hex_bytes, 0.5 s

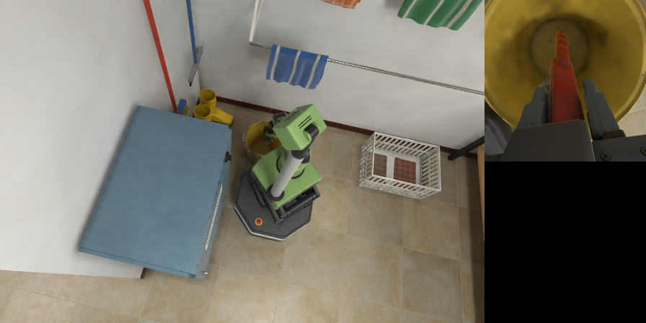R 289 1945 976, -11 98 14, 30 -10 95, 42. Camera 2282, 6 93 37, 100 -6 0

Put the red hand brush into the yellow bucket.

7AC7C7A37800800800A5C
